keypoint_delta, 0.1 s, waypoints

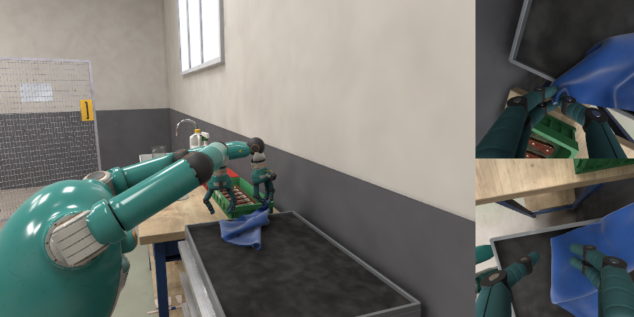R -73 439 1243, 1 99 14, 98 -3 17, 46, tips 0 -32 145, 12 31 146, -12 31 146. L 104 446 1351, 16 99 5, -78 16 -60, 0, tips 0 7 145, 12 -4 146, -12 -1 146. Camera 1469, 0 19 98, 100 2 0

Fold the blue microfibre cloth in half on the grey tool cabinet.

R501518503507499500489501496t500505500i500495500m500495500 L498500500503499500503499500t500476487i500519491m500519490
